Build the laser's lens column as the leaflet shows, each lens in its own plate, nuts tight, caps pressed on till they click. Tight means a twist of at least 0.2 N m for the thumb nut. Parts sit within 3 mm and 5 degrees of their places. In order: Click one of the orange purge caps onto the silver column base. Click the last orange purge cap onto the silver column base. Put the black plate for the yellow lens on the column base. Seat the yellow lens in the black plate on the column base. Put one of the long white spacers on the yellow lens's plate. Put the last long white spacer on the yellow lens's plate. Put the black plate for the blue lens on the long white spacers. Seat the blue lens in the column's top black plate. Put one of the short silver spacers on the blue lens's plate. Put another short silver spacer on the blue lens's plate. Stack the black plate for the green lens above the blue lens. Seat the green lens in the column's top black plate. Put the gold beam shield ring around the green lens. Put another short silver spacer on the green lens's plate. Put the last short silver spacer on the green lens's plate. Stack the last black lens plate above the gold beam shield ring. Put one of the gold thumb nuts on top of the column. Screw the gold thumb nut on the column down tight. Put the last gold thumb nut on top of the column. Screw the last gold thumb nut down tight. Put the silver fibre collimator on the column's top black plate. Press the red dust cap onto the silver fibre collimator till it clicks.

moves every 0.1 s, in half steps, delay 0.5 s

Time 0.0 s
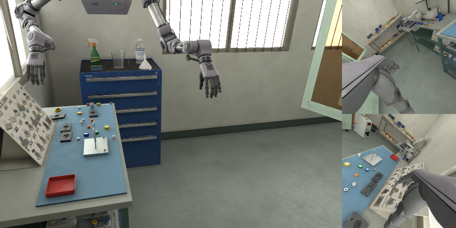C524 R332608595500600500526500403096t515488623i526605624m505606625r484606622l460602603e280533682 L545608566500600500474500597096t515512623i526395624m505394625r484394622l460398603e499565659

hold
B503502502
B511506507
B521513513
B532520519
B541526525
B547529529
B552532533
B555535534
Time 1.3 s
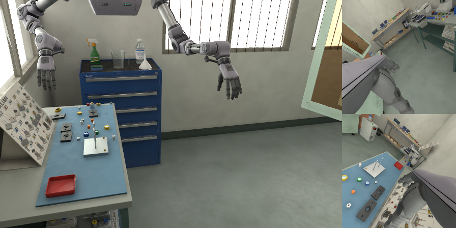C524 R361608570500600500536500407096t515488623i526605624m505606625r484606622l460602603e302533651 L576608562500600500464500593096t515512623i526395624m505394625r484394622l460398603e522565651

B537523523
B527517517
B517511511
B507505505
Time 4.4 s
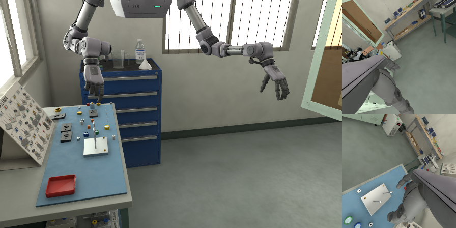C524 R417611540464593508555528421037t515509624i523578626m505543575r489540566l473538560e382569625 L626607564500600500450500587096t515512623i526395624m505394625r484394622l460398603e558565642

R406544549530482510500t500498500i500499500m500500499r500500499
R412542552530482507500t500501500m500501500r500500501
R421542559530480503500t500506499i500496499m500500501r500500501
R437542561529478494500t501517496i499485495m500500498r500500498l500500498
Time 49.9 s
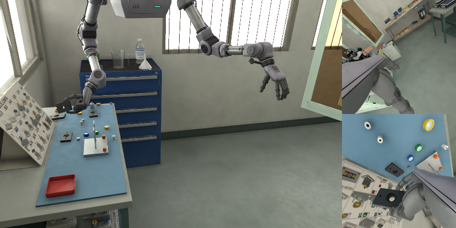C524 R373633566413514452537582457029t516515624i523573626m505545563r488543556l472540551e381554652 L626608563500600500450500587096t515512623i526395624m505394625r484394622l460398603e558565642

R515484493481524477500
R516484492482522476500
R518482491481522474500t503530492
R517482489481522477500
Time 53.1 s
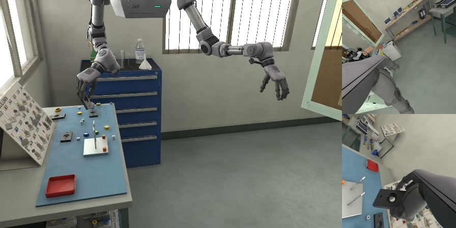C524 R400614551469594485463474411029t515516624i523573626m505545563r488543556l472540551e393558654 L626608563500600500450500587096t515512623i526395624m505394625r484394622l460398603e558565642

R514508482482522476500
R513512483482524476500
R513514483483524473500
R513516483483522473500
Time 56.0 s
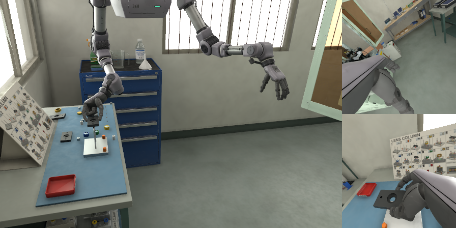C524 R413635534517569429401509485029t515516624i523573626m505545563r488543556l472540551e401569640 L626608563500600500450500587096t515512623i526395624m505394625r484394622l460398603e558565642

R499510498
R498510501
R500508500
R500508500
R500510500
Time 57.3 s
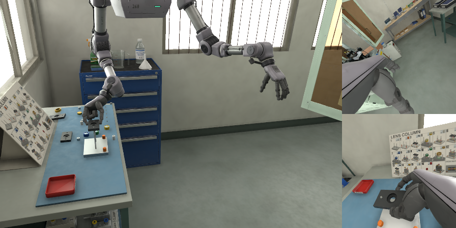C524 R413641535516572432401508486029t515516624i523573626m505545563r488543556l472540551e402571638 L626608563500600500450500587096t515512623i526395624m505394625r484394622l460398603e558565642

hold
R500500500
hold
hold
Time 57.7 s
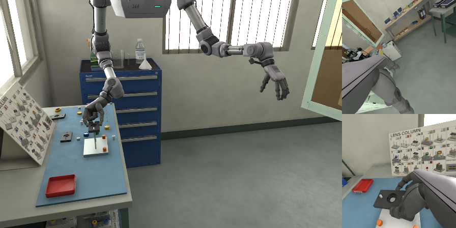C524 R413643535516572432401508486029t515516624i523573626m505545563r488543556l472540551e402571637 L626608563500600500450500587096t515512623i526395624m505394625r484394622l460398603e558565642

R500526500
R500536500
R499522498
hold
R500500500
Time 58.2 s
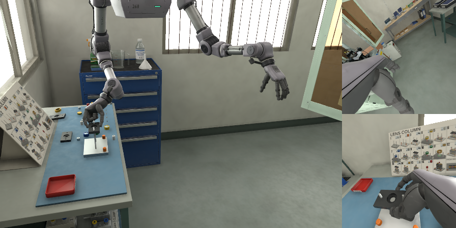C524 R413643535516572432401508486029t515516624i523573626m505545563r488543556l472540551e403571636 L626608563500600500450500587096t515512623i526395624m505394625r484394622l460398603e558565642

hold
hold
R500508500e500510500 L500510500e500510500
R500524500e500526500 L500526500e500526500
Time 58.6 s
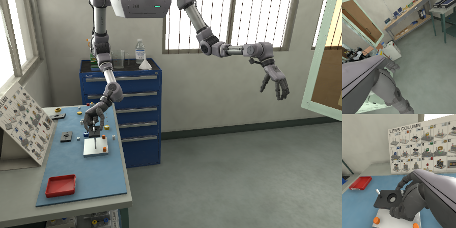C524 R413648535516572432401508486029t515516624i523573626m505545563r488543556l472540551e403572634 L626608564500600500450500587096t515512623i526395624m505394625r484394622l460398603e558565642

R500542500e502540499 L500542500e500540500
R500550500e500544496 L500550500e499544498
R500552500e501546494 L500552500e499544498
R500548500e501544497 L500550500e499544498
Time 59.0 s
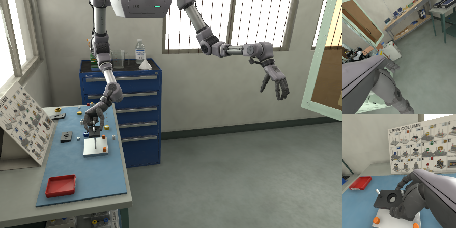C524 R413648535516572432401508486029t515516624i523573626m505545563r488543556l472540551e403573634 L626608563500600500450500587096t515512623i526395624m505394625r484394622l460398603e558566642

R500542500e498544501 L500542500e500544500
R500528500e499538506 L500528500e501540502
hold
hold
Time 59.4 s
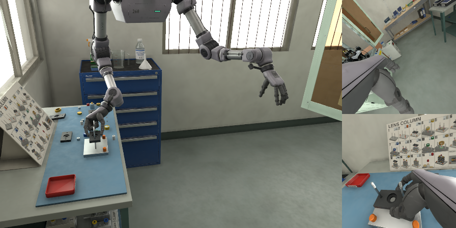C524 R413658535516572433401508486029t515516624i523573626m505545563r488543556l472540551e403582633 L626617564500600500450500587096t515512623i526395624m505394625r484394622l460398603e557574642

hold
hold
hold
Rt504520497i498480495
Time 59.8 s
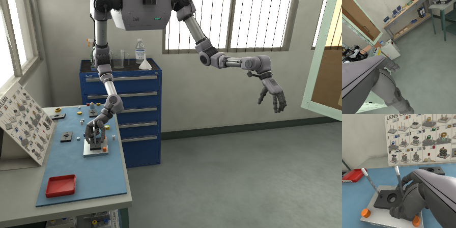C524 R413665535516572432401508486029t515516624i523573626m505545563r488543556l472540551e403589634 L626625564500600500450500587096t515512623i526395624m505394625r484394622l460398603e558582642

Rt501505499i499495499
Rt500499500i500501500
hold
Ri500501500
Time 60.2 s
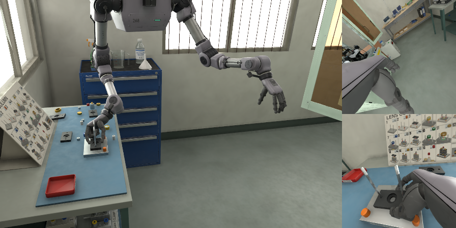C524 R413665535516572432401508486029t515515624i523573626m505545563r488543556l472540551e403589634 L626625564500600500450500587096t515512623i526395624m505394625r484394622l460398603e558582642

Rt501500500
Rt500497500i500503500
Rt501495500i501507500m500499504r500498504l500499503
Rt500496500m500498507r500499505l500499504
Rt500499500i500503500m500499509r500499505l500499504
R500492500t500502500r500499505l500499505
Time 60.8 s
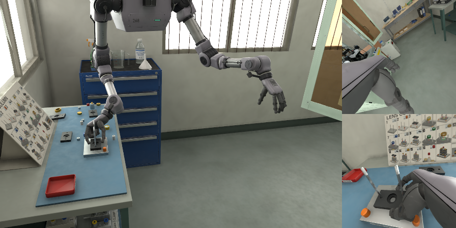C524 R413665535516572432401508486033t515512624i523576626m505545563r488543556l472540551e403589634 L626625564500600500450500587096t515512623i526395624m505394625r484394622l460398603e558582642

R500464500m500501504r500499504l500499504
R500434500m500500502r500499504l500499504
R500412500m500500502
R500404500
R500402500
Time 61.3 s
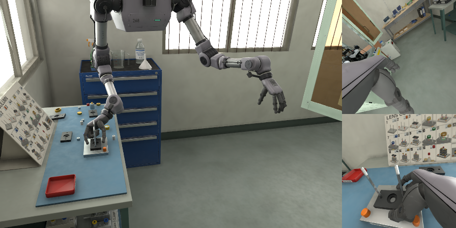C524 R413664535516572432401508486038t515510624i524582626m505543571r488541562l473539555e403589634 L626625564500600500450500587096t515512623i526395624m505394625r484394622l460398603e558582642

R500410500503496501500
R501434497514486503500
R498458497522478505500
R497472499525474506500
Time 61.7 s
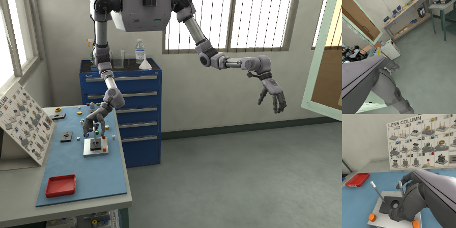C524 R413650535516572433401509486037t515511624i524582626m505543574r489541566l473538559e402586641 L626625564500600500450500587096t515512623i526395624m505394625r484394622l460398603e558582642

R499478506527472505500
R501486513527472505500
R500492519527472505500
R499496522528470506500
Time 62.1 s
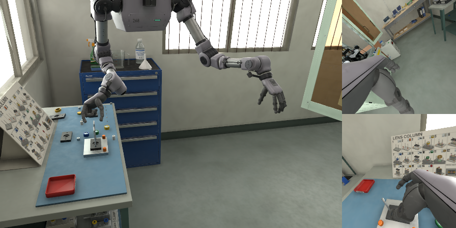C524 R413633535520578441403509478037t515511624i524582626m505543574r489541566l473538559e401584645 L626625564500600500450500587096t515512623i526395624m505394625r484394622l460398603e558582642

R499498524528470506500
R502500525527470505500
R502502525524470501500
R499502522522468501500
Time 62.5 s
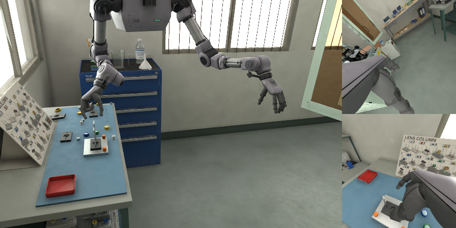C524 R413630538527587459408511462037t515511624i524582626m505543574r489541566l473538559e396583644 L626625563500600500450500587096t515512623i526395624m505394625r484394622l460398603e558582642

R499500522521468499500
R501500521521466499500
R501502521521466499500
R501502521521466499500
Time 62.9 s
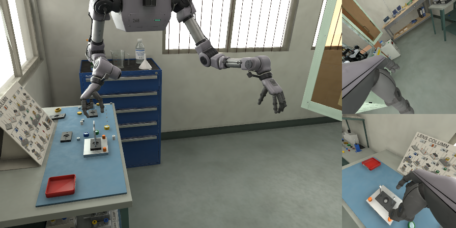C524 R413631545531594486419518444037t515511624i524582626m505543574r489541566l473538559e390582642 L626625564500600500450500587096t515512623i526395624m505394625r484394622l460398603e558582642

R501502521521466499500
R501502521518466496500
R500502523517466494500
R499502524515466493500
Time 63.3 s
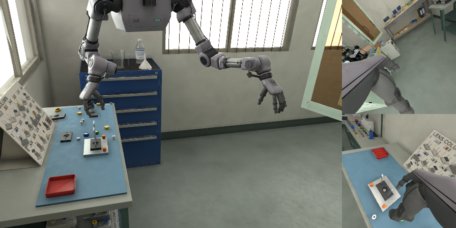C524 R414631549532595505433526431037t515511624i524582626m505543574r489541566l473538559e379579639 L626625564500600500450500587096t515512623i526395624m505394625r484394622l460398603e558582642

R500502523514464492500 L500500500
R501506521514464492500
R501508521515464493500
R502512522512464490500
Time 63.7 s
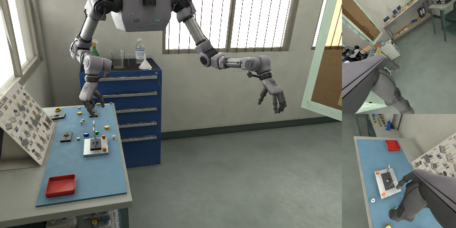C524 R414631555529591528455539420037t515511624i524582626m505543574r489541566l473538559e368575633 L626625564500600500450500587096t515512623i526395624m505394625r484394622l460398603e558582642

R499514522511464488500
R498518523509464487500
R499522522508464486500
R501524521508464486500
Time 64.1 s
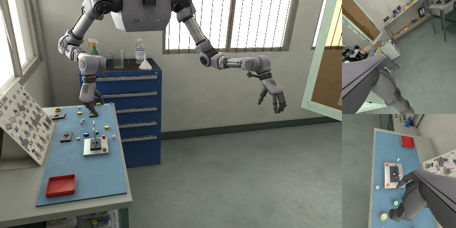C524 R414632561524586544479549415037t515511624i524582626m505543574r489541566l473538559e357568626 L626625563500600500450500587096t515512623i526395624m505394625r484394622l460398603e558582642

R498524520508464486500
R500524519507464484500
R500524519504466483500
R501524516503466482500
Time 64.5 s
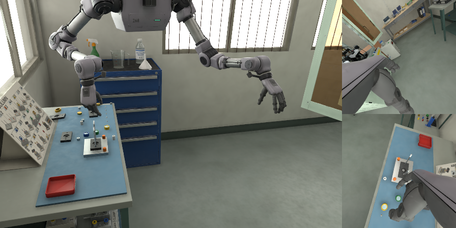C524 R413635566519582555503555417037t515511624i524582626m505543574r489541566l473538559e350562620 L626625563500600500450500587096t515512623i526395624m505394625r484394622l460398603e558582642

R501524516502466480500
R500524514502468480500
R500524514499468479500
R501524513499468479500
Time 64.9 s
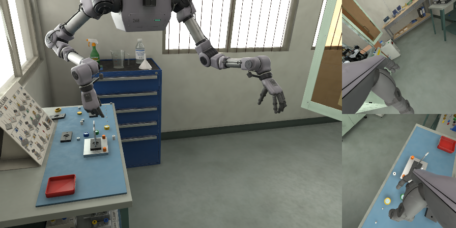C524 R413641571511577563534557425037t515511624i524582626m505543574r489541566l473538559e349561617 L626625563500600500450500587096t515512623i526395624m505394625r484394622l460398603e558582642

R502524511498468478500
R504524510494470475500
R501524509493472474500
R501524509493472474500
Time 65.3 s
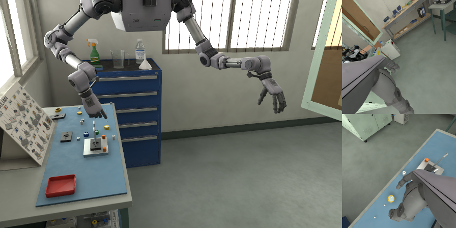C524 R413646574506575566559551437037t515511624i524582626m505543574r489541566l473538559e349562615 L626625563500600500450500587096t515512623i526395624m505394625r484394622l460398603e558582642

R501522506491472475500
R503524508491472475500
R503522508493474474500
R503520505494476475500
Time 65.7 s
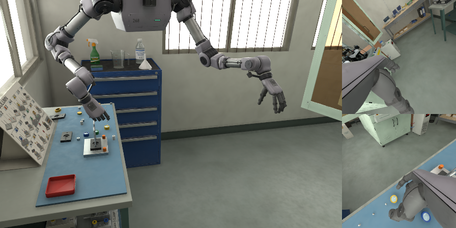C524 R413651576504576565577539450037t515511624i524582626m505543574r489541566l473538559e351565613 L626625563500600500450500587096t515512623i526395624m505394625r484394622l460398603e558582642

R502516503496480482500
R501510502496490490500
hold
hold
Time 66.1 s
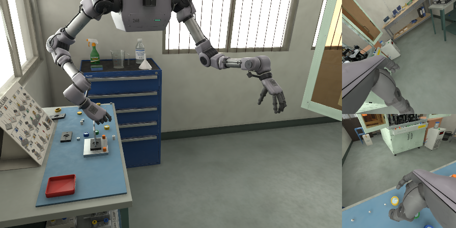C524 R414656578506579561593518467037t515511624i524582626m505543574r489541566l473538559e354568611 L626625564500600500450500587096t515512623i526395624m505394625r484394622l460398603e558582642

hold
hold
R504512502t500502500i500498500
R509524506t500504500i500495500
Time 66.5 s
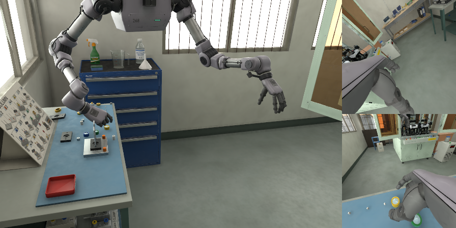C524 R414659578508580559597508476037t515511624i524582626m505543574r489541566l473538559e356571610 L626625563500600500450500587096t515512623i526395624m505394625r484394622l460398603e558582642

R513530509t500504500
R509530506t500504500i500495500
R507530503t500503500
R504530502t500503500i500495499
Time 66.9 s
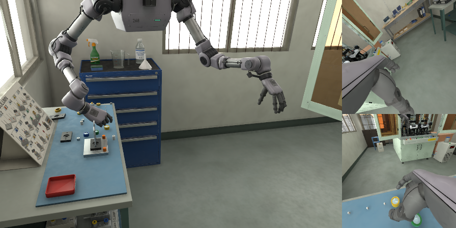C524 R415660579508580559597509475035t515512624i524581626m505543574r489541566l473538559e356571610 L626625563500600500450500587096t515512623i526395624m505394625r484394622l460398603e558582642

R501518502t501511499i499488498m500500497r500500498l500500498
R500506500t500501500i500501500m500501500r500499500l500500501
Rm500500501l500500501
Rm500500502
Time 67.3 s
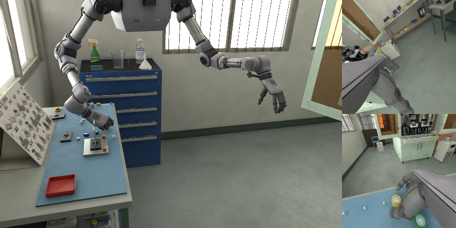C524 R416666580508580560597509475029t515516624i523576626m505543574r489541566l473538559e363576612 L626625563500600500450500587096t515512623i526395624m505394625r484394622l460398603e558582642

Rt500501500i500498500r500500501
Rt500505500i500495500
Rt500506500
Rt500505500i500495500
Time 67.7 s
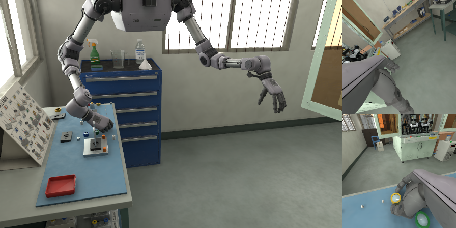C524 R416668580508580559597509475023t515520624i523573625m505544574r489540565l473538559e365578612 L626625563500600500450500587096t515512623i526395624m505394625r484394622l460398603e558582642

Rt500504500i500495500
Rt500504500i500495500
Rt500504500i500495500
Rt500499500i500499500
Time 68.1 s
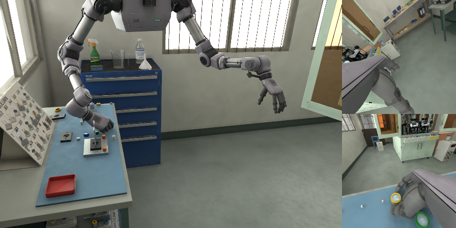C524 R417668580508580559597509475020t515522624i523570626m505543574r489540566l473538560e365578613 L626625564500600500450500587096t515512623i526395624m505394625r484394622l460398603e558582642

Rt500504499i499494498m500500499r500500499l500500499
Rt501510497i499489496m500500497r500500497l500500497
Rt501515496i499487495
Ri499488496m500500497r500500497
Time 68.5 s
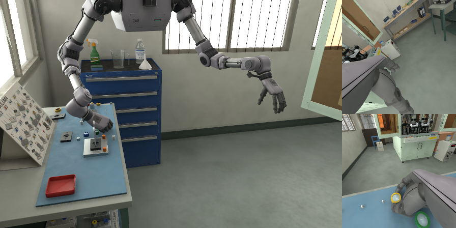C524 R417668580508580559597509475014t515526625i522566626m505543574r489540566l473538560e365578613 L626625563500600500450500587096t515512623i526395624m505394625r484394622l460398603e558582642

Rm500500497r500500497l500500498
Rt503514497m500500497r500500497l500500498
Rm500500497r500500497l500500498
R500498500m500500497r500500497l500500498
R500488500
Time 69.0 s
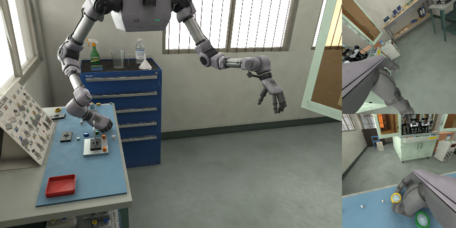C524 R416668580508580559597509475012t514527624i522564625m505544572r489540564l473538557e365578613 L626625564500600500450500587096t515512623i526395624m505394625r484394622l460398603e558582642

R499474498i499487496m500500497r500501498l500501498
R499444494500502500500
R499416487502506499500m500500497r500501498l500501498
R497402476503506501500
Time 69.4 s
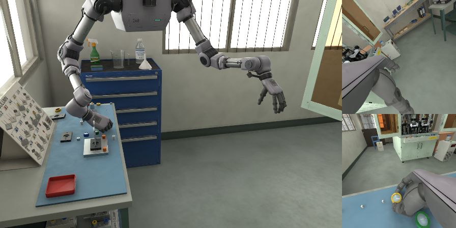C524 R416668580508580559597509475012t514527624i522564625m505544568r489540560l473538555e364578613 L626625564500600500450500587096t515512623i526395624m505394625r484394622l460398603e558582642

R498404466504506500500
R500406458503508498500m500501499r500502499l500501499
R498414447503510498500
R494428430505516497500
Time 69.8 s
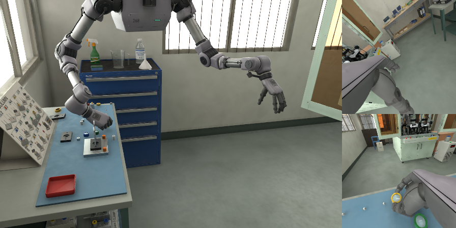C524 R417660579508580559596509474012t514527624i522564625m505544565r488541558l473539553e355570611 L626625564500600500450500587096t515512623i526395624m505394625r484394622l460398603e558582642

R494446412507520496500
R492468401507524496500
R493486398507524496500
R492492397507524496500
